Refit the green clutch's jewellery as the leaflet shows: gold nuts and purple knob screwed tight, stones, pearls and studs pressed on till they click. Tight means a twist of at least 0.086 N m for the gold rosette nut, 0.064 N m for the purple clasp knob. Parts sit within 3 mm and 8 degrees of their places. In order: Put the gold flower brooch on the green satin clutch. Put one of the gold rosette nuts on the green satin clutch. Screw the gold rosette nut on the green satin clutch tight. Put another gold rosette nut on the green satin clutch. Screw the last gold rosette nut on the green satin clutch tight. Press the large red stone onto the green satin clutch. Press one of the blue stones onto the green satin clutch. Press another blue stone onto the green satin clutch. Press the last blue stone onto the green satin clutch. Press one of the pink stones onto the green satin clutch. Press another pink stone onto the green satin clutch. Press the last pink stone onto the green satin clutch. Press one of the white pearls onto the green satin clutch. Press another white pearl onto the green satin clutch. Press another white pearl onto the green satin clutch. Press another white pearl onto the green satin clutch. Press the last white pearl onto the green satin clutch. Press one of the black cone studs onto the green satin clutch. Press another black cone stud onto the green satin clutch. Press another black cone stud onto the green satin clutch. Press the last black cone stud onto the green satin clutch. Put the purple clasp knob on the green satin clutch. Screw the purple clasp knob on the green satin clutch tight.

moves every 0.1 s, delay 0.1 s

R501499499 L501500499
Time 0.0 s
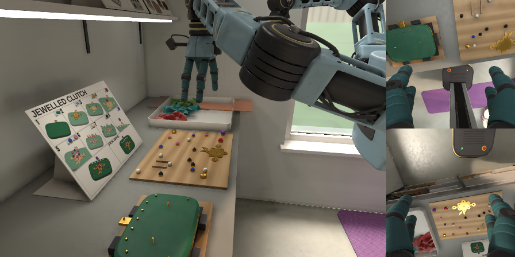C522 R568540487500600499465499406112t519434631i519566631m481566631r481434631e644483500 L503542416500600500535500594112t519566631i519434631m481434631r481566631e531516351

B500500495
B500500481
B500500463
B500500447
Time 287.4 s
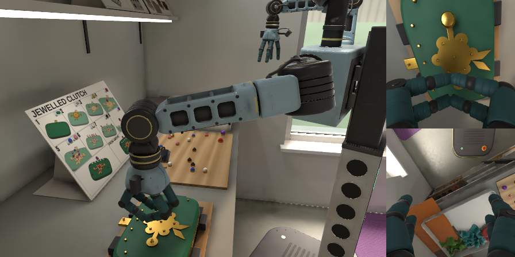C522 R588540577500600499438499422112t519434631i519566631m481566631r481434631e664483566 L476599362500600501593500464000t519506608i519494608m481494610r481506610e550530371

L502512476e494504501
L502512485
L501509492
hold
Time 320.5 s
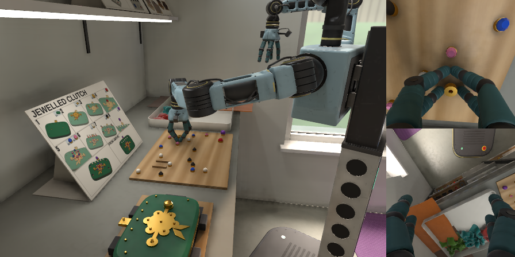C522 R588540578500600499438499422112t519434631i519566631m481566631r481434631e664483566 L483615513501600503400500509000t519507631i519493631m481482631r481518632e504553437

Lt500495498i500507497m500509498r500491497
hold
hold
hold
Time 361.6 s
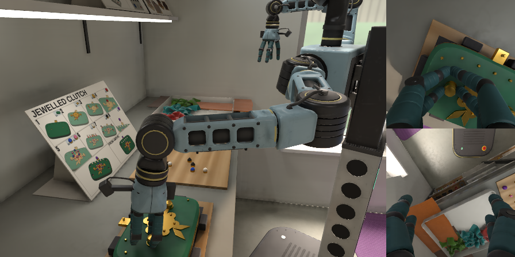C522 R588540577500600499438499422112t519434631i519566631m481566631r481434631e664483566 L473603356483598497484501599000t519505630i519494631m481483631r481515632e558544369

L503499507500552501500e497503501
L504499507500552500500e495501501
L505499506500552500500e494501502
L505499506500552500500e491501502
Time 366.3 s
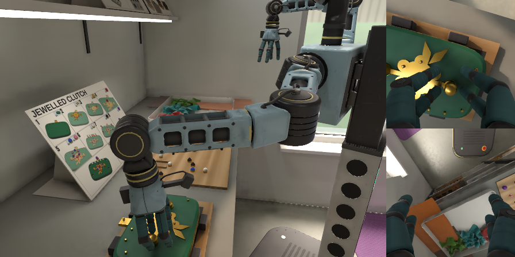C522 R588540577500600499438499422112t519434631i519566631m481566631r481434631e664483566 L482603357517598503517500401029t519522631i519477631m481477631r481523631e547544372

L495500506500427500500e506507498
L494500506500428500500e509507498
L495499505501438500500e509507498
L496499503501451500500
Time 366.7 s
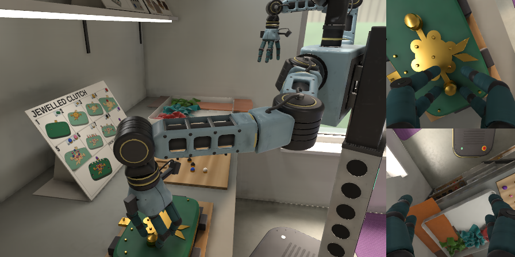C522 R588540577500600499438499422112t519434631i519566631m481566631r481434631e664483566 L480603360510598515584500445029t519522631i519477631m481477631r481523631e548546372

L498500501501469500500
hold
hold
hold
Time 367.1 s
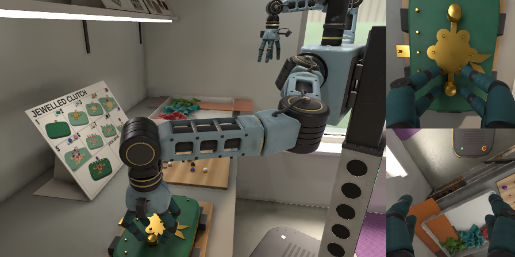C522 R588540577500600499438499422112t519434631i519566631m481566631r481434631e664483566 L478603361502598518599500486029t519522631i519477631m481477631r481523631e551547371

hold
Lt500495500i500505500m500504500r500496500
hold
Lt500495500i500505500m500504500r500496500
Lt500495500i500505500m500504500r500496500
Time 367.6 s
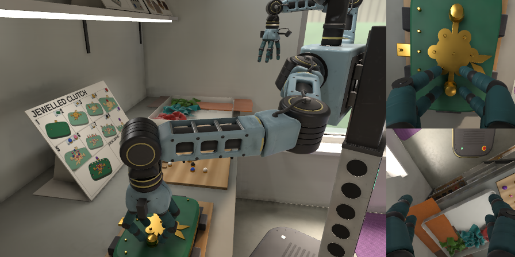C522 R588540577500600499438499422112t519434631i519566631m481566631r481434631e664483566 L478603361502598518599500487022t519519631i519480631m481480631r481520631e551548371

Lt500495500i500505500m500504500r500496500
Lt500495500i500505500m500504500r500496500
Lt500495500i500505500m500499500r500501500
Lt500495500i500505500m500499500r500501500
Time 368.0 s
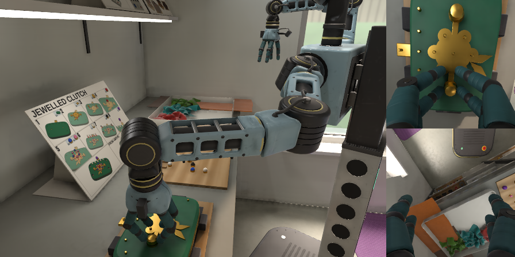C522 R588540577500600499438499422112t519434631i519566631m481566631r481434631e664483566 L478603361502598518599500487011t519513631i519486631m481482631r481517631e551548371

Lt500495500i500505500
Lt500495500i500505500
Lt500495500i500505500
Lt500499499i500502499m500503499r500497499
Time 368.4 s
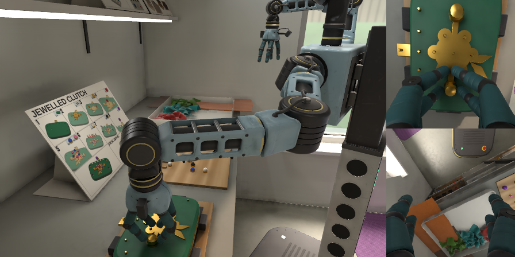C522 R588540577500600499438499422112t519434631i519566631m481566631r481434631e664483566 L478603361502598518599500487000t519507631i519491631m481481631r481518631e551548371

Lt500496498i500507497m500509498r500491498
Lt500498500i500504500m500505500r500495500
Lt500498499i500504498m500503499r500497499
Lt500495497i500508496m500507497r500493497
Lt500491496i500513493m500513495r500488495
Lt500491496m500513495r500487495
hold
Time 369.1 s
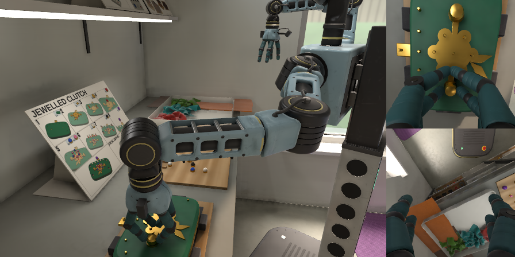C522 R588540577500600499438499422112t519434631i519566631m481566631r481434631e664483566 L478603361502598518599500487000t519505631i519494631m481484631r481516631e551548371

Lt500492496
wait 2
L502499501499509500500
L504499500499519501500i500513494
L505499499500534501500
L507499498500545500500e493497502
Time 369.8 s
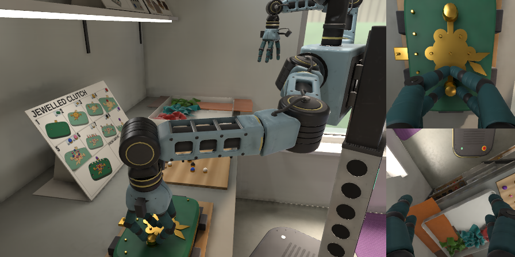C522 R588540577500600499438499422112t519434631i519566631m481566631r481434631e664483566 L479603361504598517597500476000t519505630i519494631m481484631r481516631e550547371

L507498497500553500500e491497502
L507498496500556500500e492497502
L506498495500557500500e493495502
L505498494500557500500e494495502
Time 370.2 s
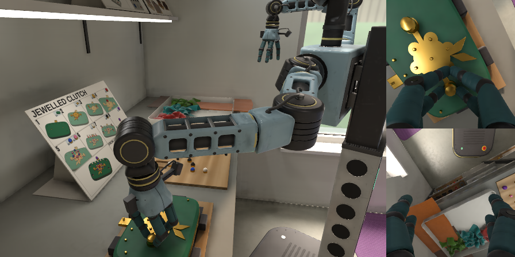C522 R588540577500600499438499422112t519434631i519566631m481566631r481434631e664483566 L481603359513598513568501427000t519505630i519494631m481484631r481516631e548546372

L504499493500557500500e496495501
L503499493499557500500e498495500
L502499492499557500500e500496499
L501499492499557500500e502497499
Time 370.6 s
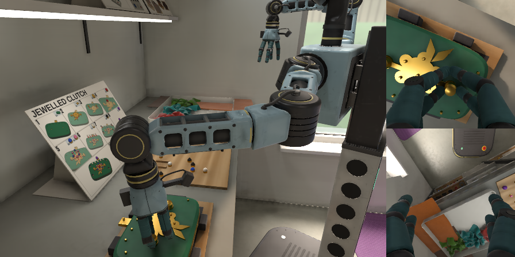C522 R588540577500600499438499422112t519434631i519566631m481566631r481434631e664483566 L482603357518598503511501401000t519505630i519494631m481484631r481516631e547544372

L499499492500557500500e503497499
L498499493500557500500e505497498
L497500493500557500500e507497497
L497500493500557500500r500489496e508498497
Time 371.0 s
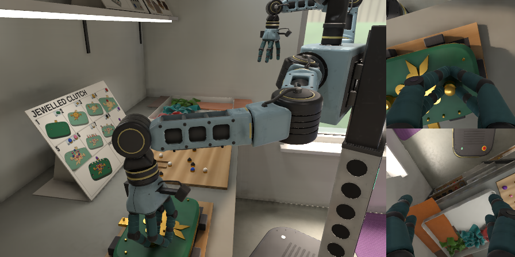C522 R588540577500600499438499422112t519434631i519566631m481566631r481434631e664482566 L481603354516598492449501414000t519505630i519494631m481483631r481515631e548543372

L495499495500557500500e509498497
L494499496500557500500e510498497
L494500497500557501500e511499496
L494499498500557501500e512499496
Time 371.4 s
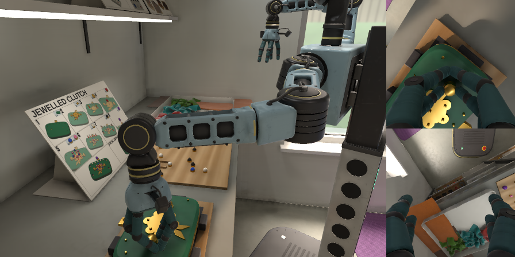C522 R588540577500600499438499422112t519434631i519566631m481566631r481434631e664483566 L479603353508598484408501462000t519505630i519494631m481483631r481515630e550543371

L494499499500557501500e512500496
L494499500500557500500e512500497
L494500502500557500500e511501498
L494500503500557501500e510502498
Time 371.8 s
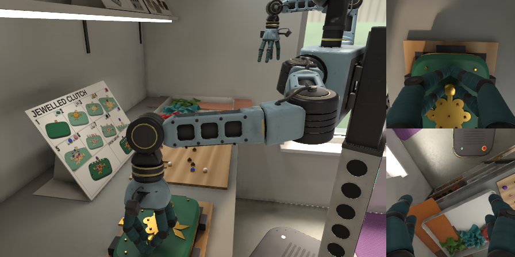C522 R588540577500600499438499422112t519434631i519566631m481566631r481434631e664484566 L476603353497598483403501525000t519505630i519494631m481483631r481515630e554542370

L495500504500557501500e510501498
L495501505500557501500t500495498i500510496m500508497r500493497e509502498
L496500506500557500500t500496498i500508497m500507498r500494498e507502499
L497500507500557500500e505503499
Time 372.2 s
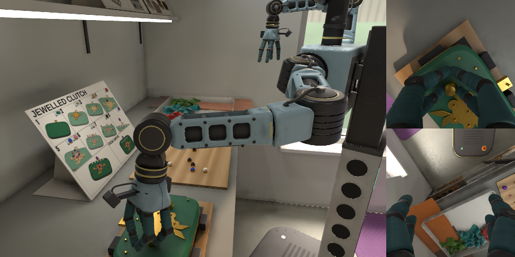C522 R589540577500600499438499422112t519434631i519566631m481566631r481434631e664483566 L474603354487598488437501578000t519505631i519493631m481484630r481516631e557543369

L498500508500557501500i500508496e503503499
L499500508501557501500t500495498e502503500
L500500508501557501500i500509496e500503500
L502500507501557500500t500494498i500509496m500508497r500492497e497503501
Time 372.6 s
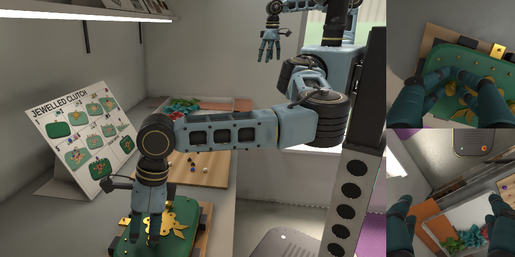C522 R588540577500600499438499422112t519434631i519566631m481566631r481434631e664483566 L473603356482598499496501600000t519505631i519494631m481484631r481516631e558543369

L503500507500558500500e496503501
L504500507500557500500t500494497m500509497e494502502
L505500507500557500500t500495498i500508497m500507498r500494498e493501502
L506500506500556500500e492500502
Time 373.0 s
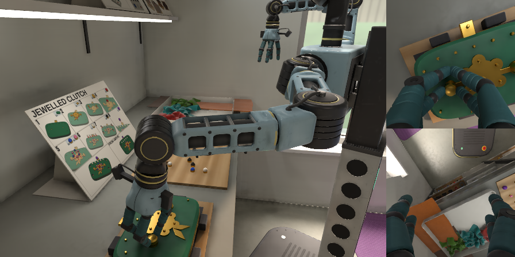C522 R588540577500600499438499422112t519434631i519566631m481566631r481434631e664483566 L474603359485598509557501582000t519505631i519493631m481484630r481516630e557544369

L506500505500549500500i500508496e492500502
L505499504500539500500
L504499502501524500500
hold
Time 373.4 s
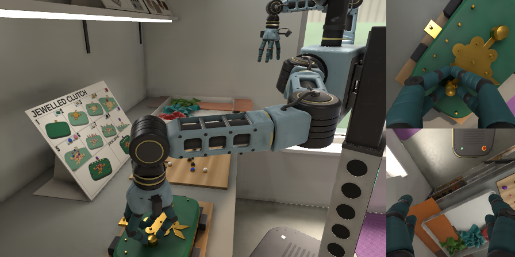C522 R588540577500600499438499422112t519434631i519566631m481566631r481434631e664483566 L476603360492598516590501543000t519505631i519493631m481484631r481516630e555544370

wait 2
L501500501
hold
Lt500497498i500506497m500505498r500495498
Lt500505499i500497499m500501499r500499499
Lt500514500i500488500m500495500r500505500
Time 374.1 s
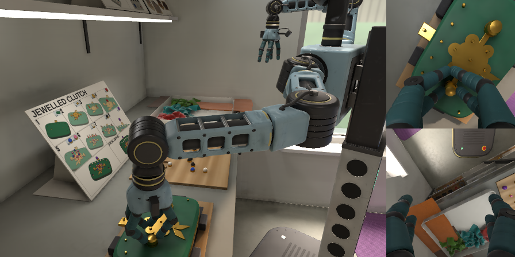C522 R588540577500600499438499422112t519434631i519566631m481566631r481434631e664483566 L476603361493598517593500537000t519505631i519493631m481484631r481516630e554544370

Lt500516501i500485501m500494501r500506501
Li500487501m500494501r500506501
hold
Lt500502500m500499500r500502500
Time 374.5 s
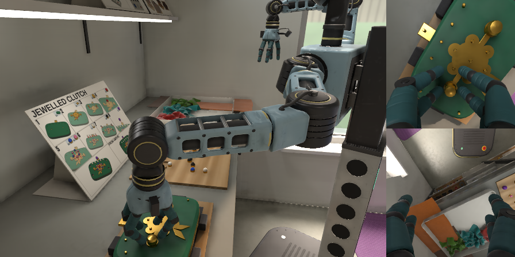C522 R588540577500600499438499422112t519434631i519566631m481566631r481434631e664483566 L476603361493598517593500537024t519521631i519481631m481479631r481521631e554544370

hold
L500499500500494500500
L499499499500483500500
L498499498500466500500
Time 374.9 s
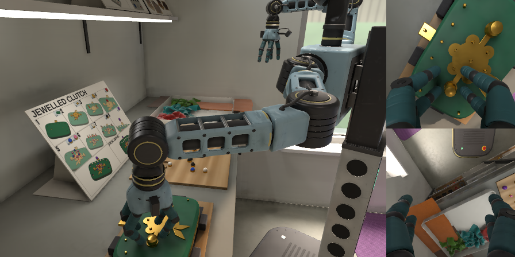C522 R588540577500600499438499422112t519434631i519566631m481566631r481434631e664483566 L476603361493598517592500540029t519522631i519477631m481477631r481523631e554544370

L497498496500449500500e511501498
L496497494500437500500e511501498
L496497493500430501500e510502498
L497498492500427500500e508498498
